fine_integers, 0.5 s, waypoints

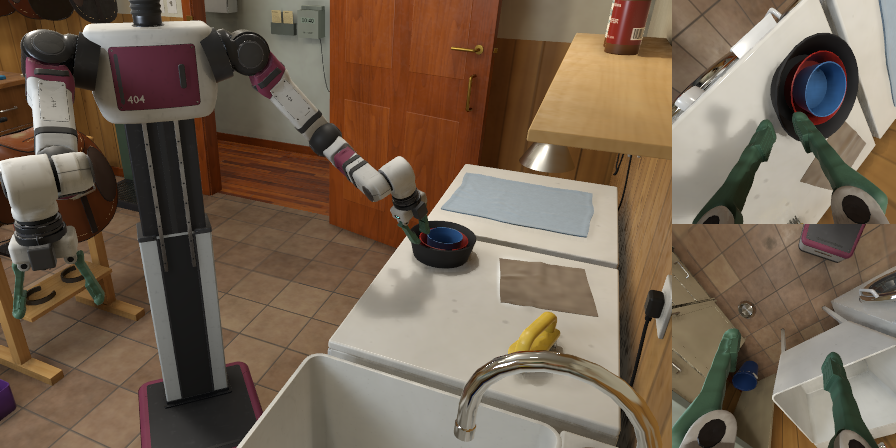R 562 -212 1091, 0 0 -100, 0 100 0, 100. L 303 585 950, -15 43 -89, -30 84 45, 23. Camera 1388 -48 1594, -84 31 -45, 35 94 1
56168,-21152,109104,-1,31414,-13,10000,30349,58534,94998,5164,-29351,-7069,2300

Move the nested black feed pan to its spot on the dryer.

56217,-21202,109068,-1,31418,-4,10000,29817,59888,89870,5184,-29320,-7049,1000
